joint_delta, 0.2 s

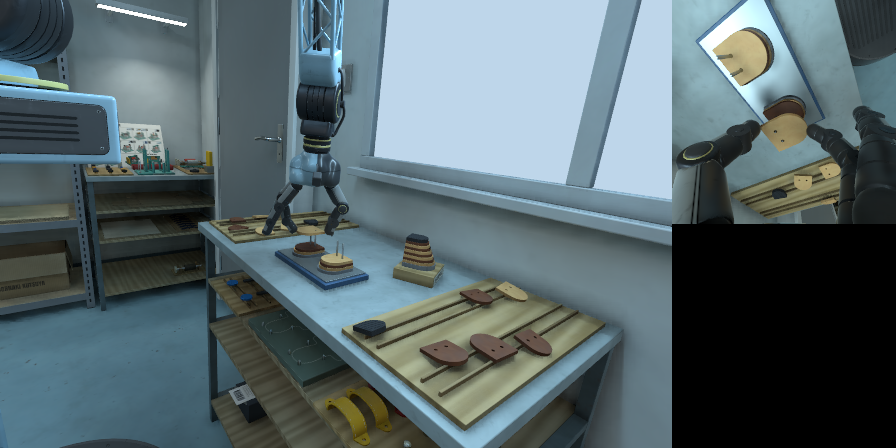R joints 21 41 26 129 -45 14 -105, 560 47 90, 5 11 -99, -84 53 2, 62, tips 0 -44 175, 30 98 175, 0 41 178, -30 95 176. Torso joints 554. Base. Camera 134 -631 307, 57 78 -25, 81 -58 7

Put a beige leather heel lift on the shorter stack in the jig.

R494504493499496495503486t500505499i500500500m500492498r500500500
